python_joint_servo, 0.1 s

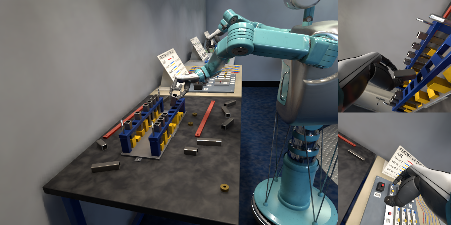R joints 109 58 -76 112 -112 98 -112, 516 -300 293, 0 0 -100, 94 -35 0, 28, tips 15 17 124, 15 76 125, 6 44 74. L joints 115 21 -129 97 -145 86 -84, 636 225 163, 35 55 -76, -88 -9 -47, 9, tips 19 -32 124, 20 -66 125, 7 -45 63. Torso joints 299. Base. Camera 350 1167 502, 30 -87 -39, -95 -29 -8
right.servo_j([1.898, 1.011, -1.330, 1.949, -1.953, 1.704, -1.947])
right.gripper.move(0.028)
right.move_thumb(0.015, 0.017, 0.124)
right.move_index(0.015, 0.076, 0.125)
right.move_middle(0.006, 0.044, 0.074)
left.servo_j([2.005, 0.360, -2.252, 1.690, -2.536, 1.495, -1.473])
left.gripper.move(0.009)
left.move_thumb(0.019, -0.032, 0.124)
left.move_index(0.020, -0.066, 0.125)
left.move_middle(0.007, -0.045, 0.063)
torso.move(0.299)
base.move(0.000, 0.000, 0.000)

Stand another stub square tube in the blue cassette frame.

right.move_thumb(0.016, 0.017, 0.124)
left.servo_j([1.969, 0.309, -2.266, 1.654, -2.543, 1.561, -1.444])
left.gripper.move(0.000)
left.move_thumb(0.022, -0.060, 0.112)
left.move_index(0.020, -0.038, 0.113)
